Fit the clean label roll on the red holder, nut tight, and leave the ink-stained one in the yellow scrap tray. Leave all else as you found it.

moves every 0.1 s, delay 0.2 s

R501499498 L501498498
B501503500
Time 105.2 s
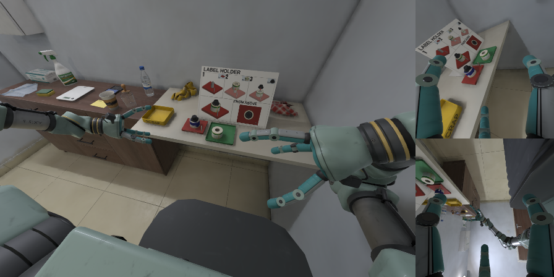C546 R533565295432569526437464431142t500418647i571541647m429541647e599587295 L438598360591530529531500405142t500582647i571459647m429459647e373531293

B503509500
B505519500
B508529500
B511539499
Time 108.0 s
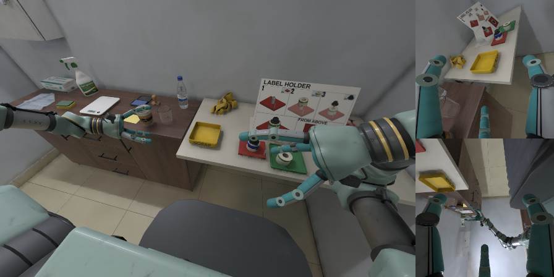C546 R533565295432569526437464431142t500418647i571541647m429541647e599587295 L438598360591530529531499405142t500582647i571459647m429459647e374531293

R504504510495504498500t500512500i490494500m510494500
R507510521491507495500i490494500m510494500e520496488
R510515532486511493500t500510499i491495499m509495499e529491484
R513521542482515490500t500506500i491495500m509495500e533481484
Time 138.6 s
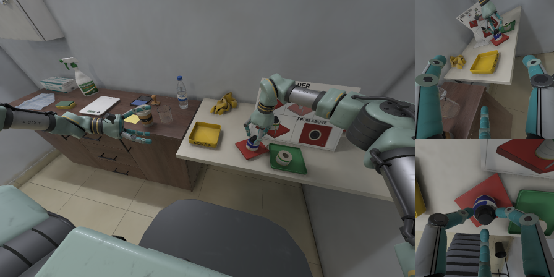C546 R557617365500600500563500423047t500468646i527516646m473516646e593550304 L438598360591530529531499405142t500582647i571459647m429459647e373531292

R501499499500576500500
R501499499500576500500e498514502
R501498499500576500500
R501499498500576500500
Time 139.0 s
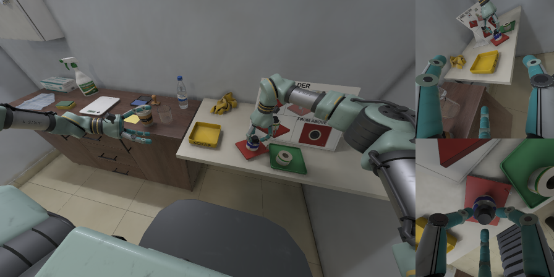C546 R557617366500600500486500401047t500468646i527516646m473516646e593552305 L438598360591530529531499405142t500582647i571459647m429459647e373532292

R501499498500576500500
R500499498500575500500
R500499498500575500500
R500499498500575500500
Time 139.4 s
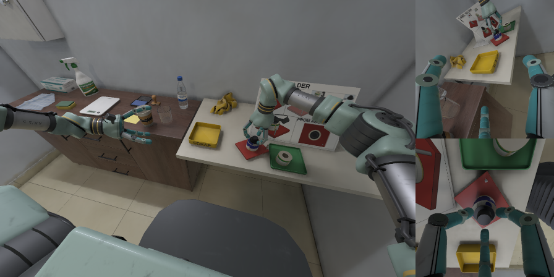C546 R557617365500600500418500443047t500468646i527516646m473516646e593557304 L438598360591530529531499405142t500582647i571459647m429459647e373532293

R500500498500576500500
R501499499500576500500
R501499499500576500500
R501499499500572501500t500504500i497498500m503498500
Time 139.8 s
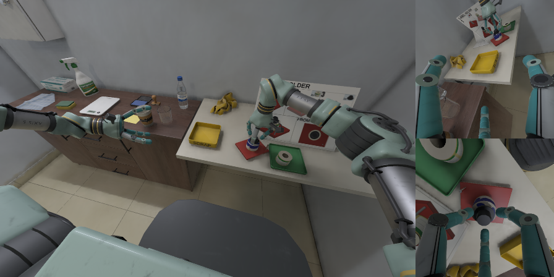C546 R556617365500600500402500522047t500468646i527516646m473516646e593560304 L438598360591530529531499405142t500582647i571459647m429459647e373532292

R500499498500553501500t500512500i490494500m510494500
R500499498
R501498498500512500500t500510500i490494500m510494500
R501498499t500505498i494497497m506496497
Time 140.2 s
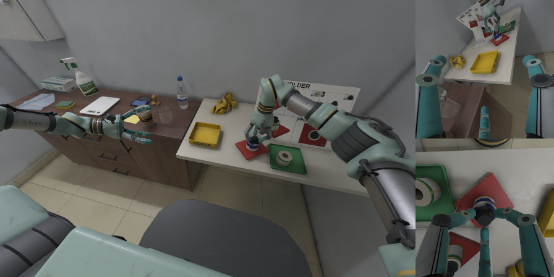C546 R556618365500600500435500576030t500478647i521512647m479512647e593563304 L438598360591530529531499405142t500582647i571459647m429459647e373532292

Rt500510495i488493494m513492493
Rt500514493i484491490m518489489
Rm517490490
Rt500511495i488493494m513491493
Rt500506497i494497497m507495496
